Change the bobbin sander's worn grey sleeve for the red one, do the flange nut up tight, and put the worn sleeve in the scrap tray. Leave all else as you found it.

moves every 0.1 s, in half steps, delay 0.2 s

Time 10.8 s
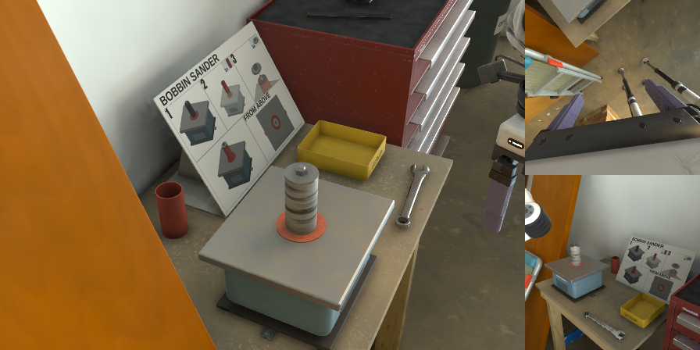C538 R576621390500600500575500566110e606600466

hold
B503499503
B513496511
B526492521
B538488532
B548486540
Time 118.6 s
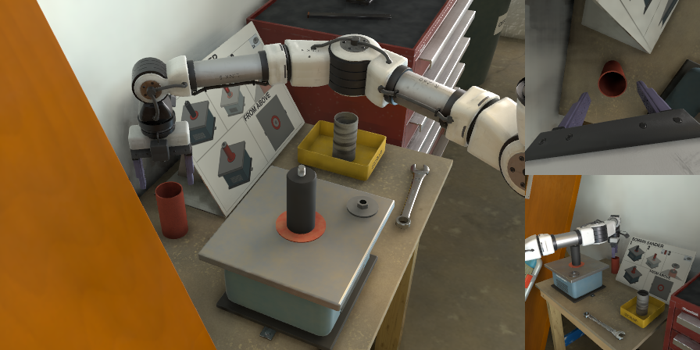C538 R447686485500600500599500512083e537625492

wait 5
R499508502
R499516502
R499528502
R499534502
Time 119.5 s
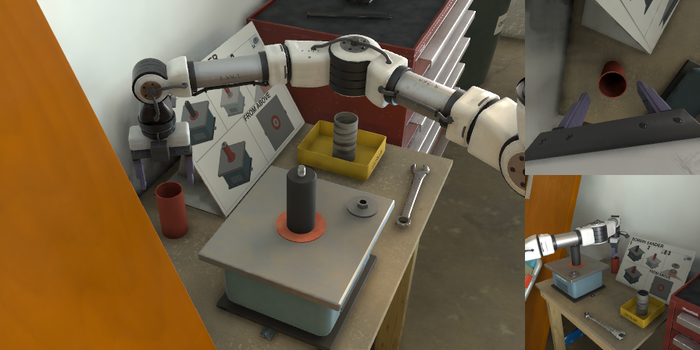C538 R447687486500600500599500512083e537626492

R499540502
R501540503
R501540503
R501538503
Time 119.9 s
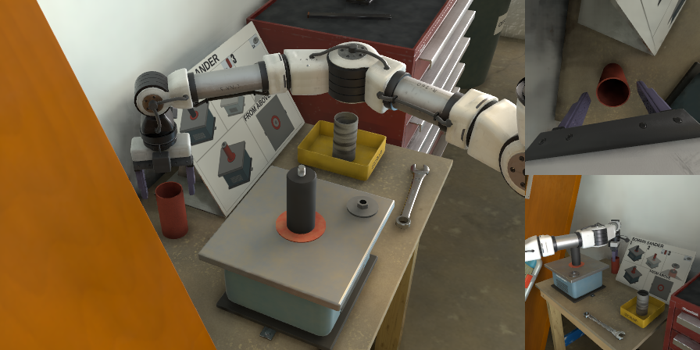C538 R447694486500600500599500512083e537629492

R500532500
R500522500
R500512500
hold
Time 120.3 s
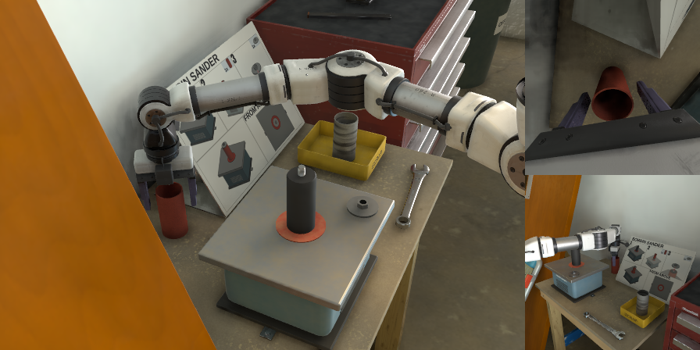C538 R447701486500600500599500512083e537633492

hold
hold
R500500500500500500495
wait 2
R500500500500500500495
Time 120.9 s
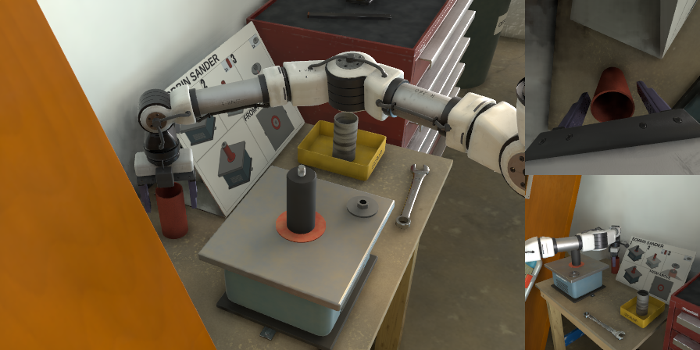C538 R447702486500600500599500512083e537634492

hold
R500500500500500500495
hold
R500500500500500500495
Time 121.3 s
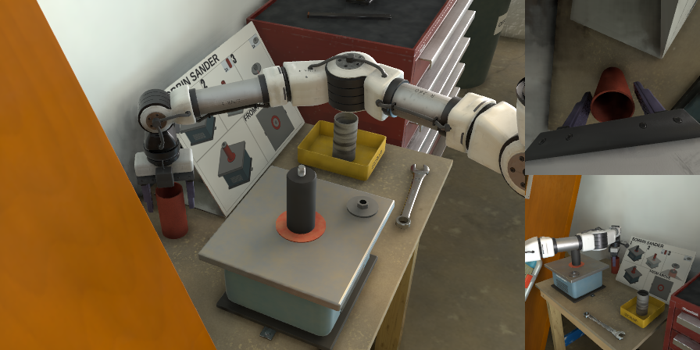C538 R447702486500600500599500512068e537634492

hold
R500500500500500500495
hold
R500500500500500500495
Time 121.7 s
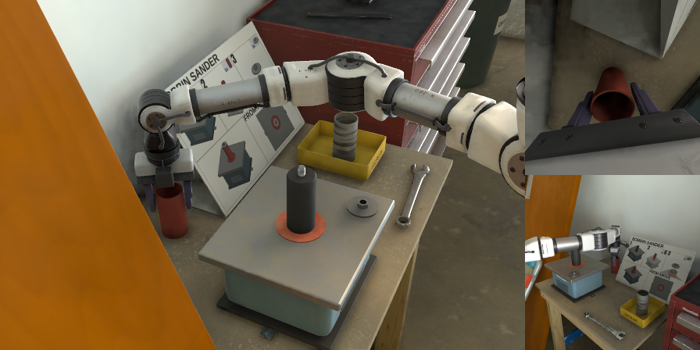C538 R447702486500600500599500512058e537634492

hold
R500500500500500500495
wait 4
R500480500
R501458498
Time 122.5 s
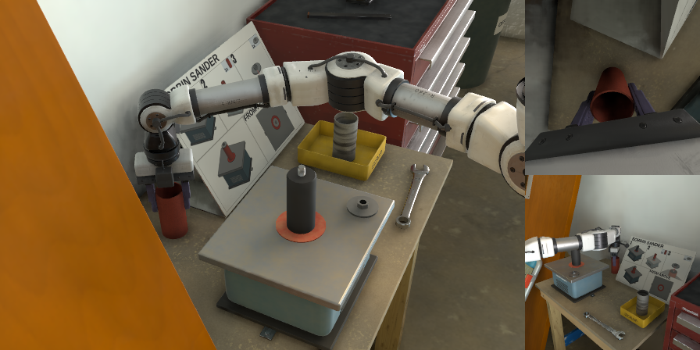C538 R447702486500600500599500512055e537634492

R501430498
R503414497
R509404492500496500500
R514406488500494500500
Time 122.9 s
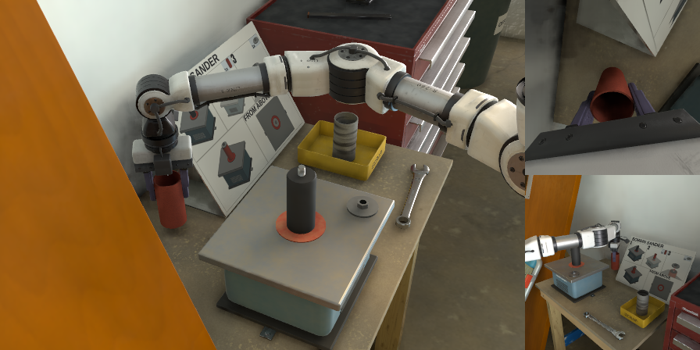C538 R447692486500600500599500512055e537630492

R523410482500490500500
R528414477499488497500
R533414475499486497500
R538414474500484500500
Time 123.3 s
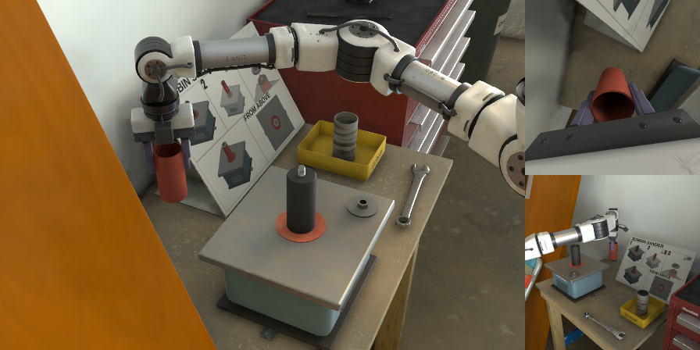C538 R451673483499600500599501517055e540620494

R544416474500482500500
R546420473500482500500
R550426470499480497500
R554430469499478497500
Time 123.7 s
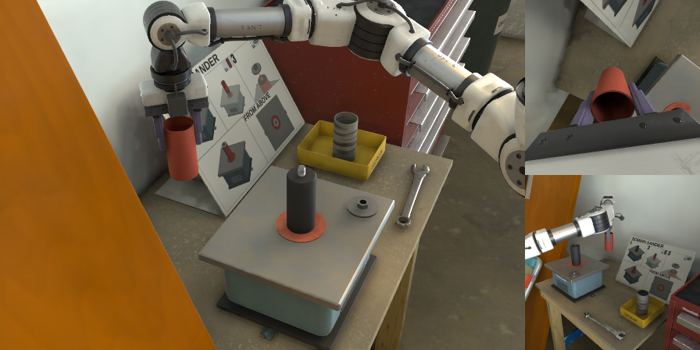C538 R459655478499600500596500529055e546610496

R558432468498478499500
R561432467500476500500
R565438466500474500500
R570446464501472498500
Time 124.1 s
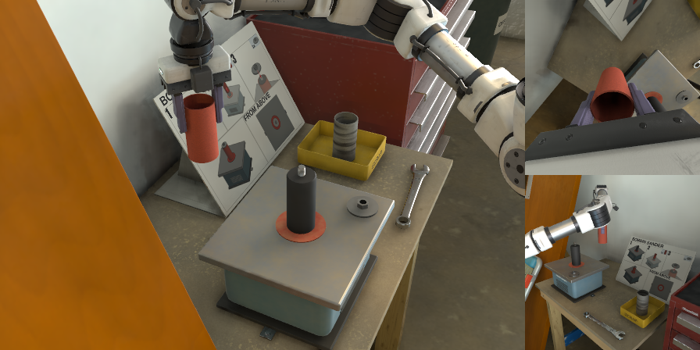C538 R470641471499600500590501543055e553602499

R575458463499470497500
R576466459499468497500
R579474456498464499500
R580480454498464499500
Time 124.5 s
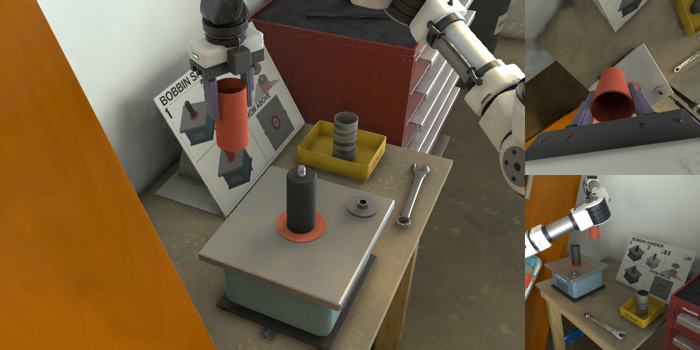C538 R485630464500600500579500561055e562597502

R582484453498464499500
R580490452501464498500
R573510456501468498500
R560530462499474497500
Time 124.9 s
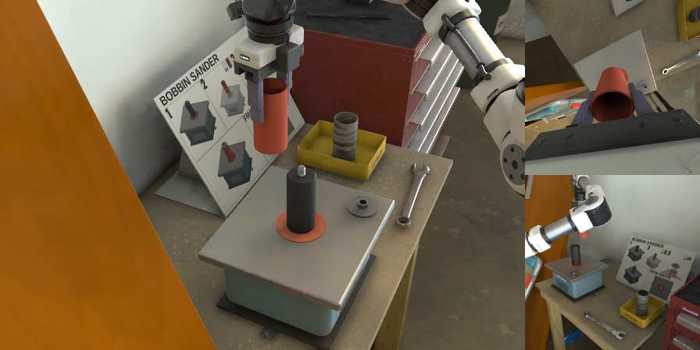C538 R502626454499600500561500579055e570596505

R534544477498486499500
R511544491
R501528498
hold
